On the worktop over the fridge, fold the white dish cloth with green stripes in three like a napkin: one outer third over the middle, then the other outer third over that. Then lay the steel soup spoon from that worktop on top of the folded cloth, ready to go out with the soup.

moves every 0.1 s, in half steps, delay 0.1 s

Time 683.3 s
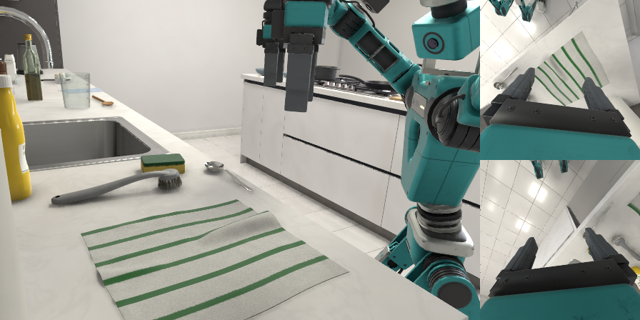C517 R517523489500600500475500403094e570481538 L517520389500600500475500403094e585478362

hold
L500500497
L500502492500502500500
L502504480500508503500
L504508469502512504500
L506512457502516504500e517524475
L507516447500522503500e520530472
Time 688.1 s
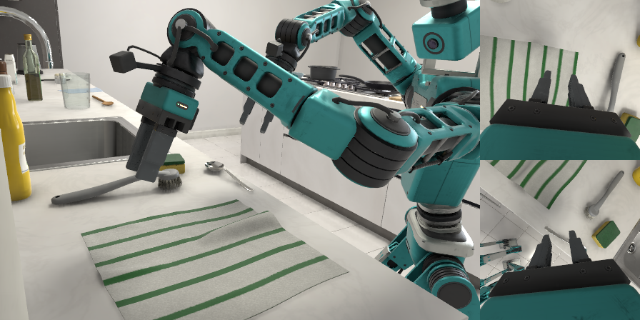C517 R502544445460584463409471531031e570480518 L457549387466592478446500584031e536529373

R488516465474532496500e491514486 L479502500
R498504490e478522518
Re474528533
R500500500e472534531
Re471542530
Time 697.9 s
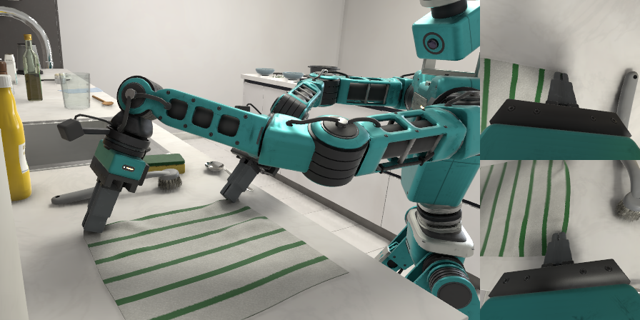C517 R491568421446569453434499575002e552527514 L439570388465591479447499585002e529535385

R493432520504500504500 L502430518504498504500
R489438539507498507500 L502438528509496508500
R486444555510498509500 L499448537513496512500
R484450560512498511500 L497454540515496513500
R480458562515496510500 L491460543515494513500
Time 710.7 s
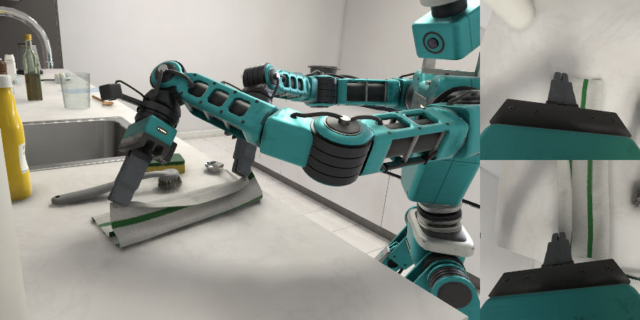C517 R495561426486576436434541563002e552530515 L449561388472573438442539572002e528535388

R468530539500510482500 L470530540481504497500
R475534531501506487500 L475532531487502496500
R479532524501506490500 L480532525490500496500
R483528519501506490524 L484528521491500498524
R489516512 L491516510
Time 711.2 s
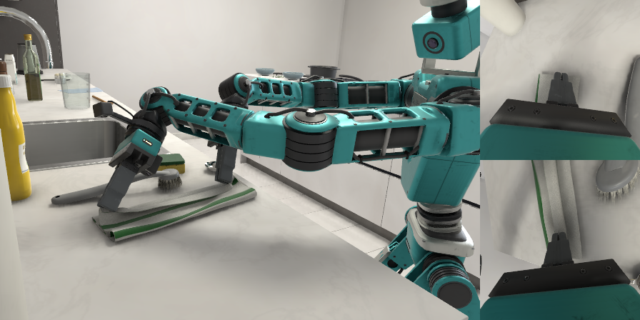C517 R488569435492577437445549567002e553533512 L442569397473565429445550567005e524537405

R497506503 L497506503
L500500500
hold
hold
hold
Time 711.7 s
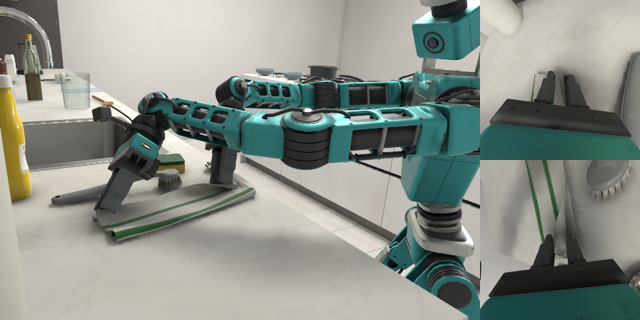C517 R488570435493577437445550567026e553533511 L442569397473565429445550567026e524537406

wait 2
R495476506 L495476506
R490450515 L491450513
R492434527501500501500 L496438526501504499500
R495430539503500503505 L505440537502510494500
R506444553506500505500 L521462546508524488500
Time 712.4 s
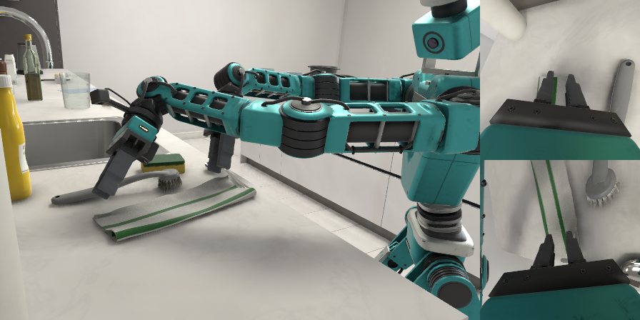C517 R486558440492578438445549568026e552526514 L441559401472566430447550568026e523531410

R517464566510500509500 L537486552512538484500
R526474576512500511503 L550500555516546479500
R532472585512500513500 L562506566518550476500e515510438
R535472593515500513504 L571506571518554473503e517496442
R535472593515500513500 L572506572520554472500e517482448
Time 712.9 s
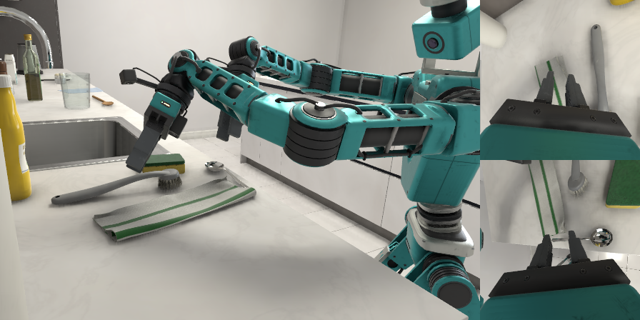C517 R493548460483582446441535572037e553522542 L454556418461579453488546588026e526532393

R535472593515500513503 L574508574520554472500
R534472594515500513500 L575508575520554472500
R534470594515500513504 L576508573520554472500
R534470594515500513500 L578508572521554473500
R532470593515500513503 L579508573521554473500
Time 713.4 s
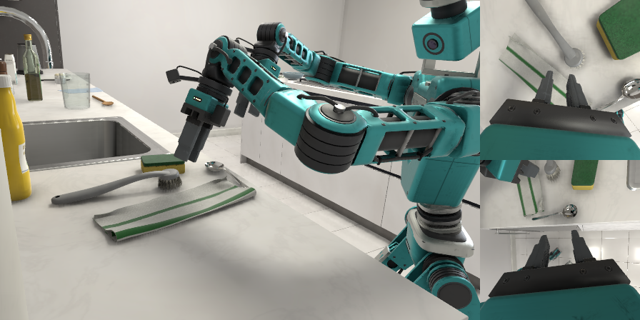C517 R503540486471586458438516576045e564517565 L474557437467594488544526586029e529533386

R532472590515500513500e523492537 L576504571520552472500e506462484
R527476578512500511500e543490551 L566504561517546475500e504460487
R522482562509502508500 L554502545514536481500
R514488539506500505500 L534504531509524487500
R504496514 L513500512
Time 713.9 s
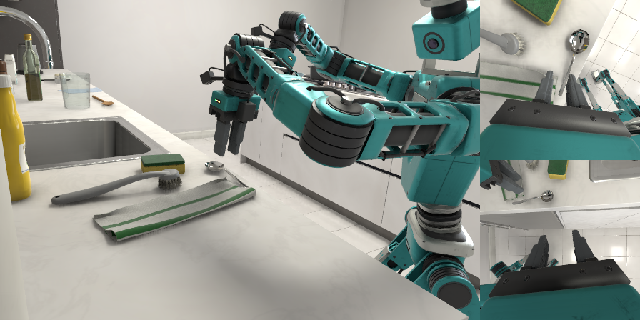C517 R510533507461587468438501578048e574514578 L492558453488599512579502562029e529529385

R500500503500500500503 L503500503
hold
hold
hold
hold
L500522506503502500500
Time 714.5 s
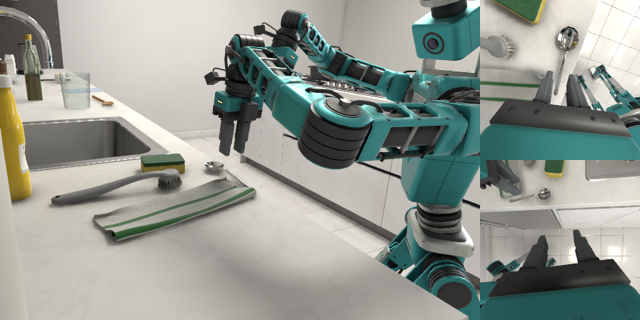C517 R511533508461587468437500578051e574514578 L493558454489599513580501560029e529529385

L499546513503504500500
L498554511
L496550510
L496544507
L496538504
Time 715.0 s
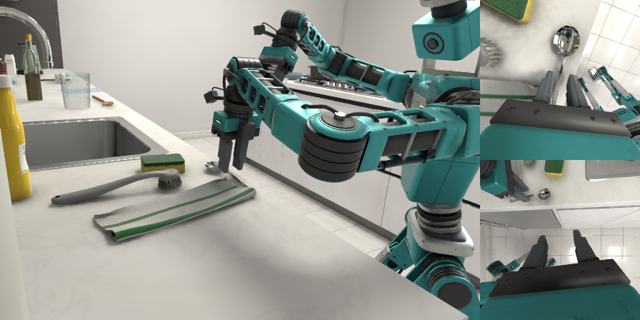C517 R511533508461587468437500578051e574514578 L492571457490598514581500559029e529535385

L497522503
hold
hold
L500498500500502500497
hold
L500500500500500500500
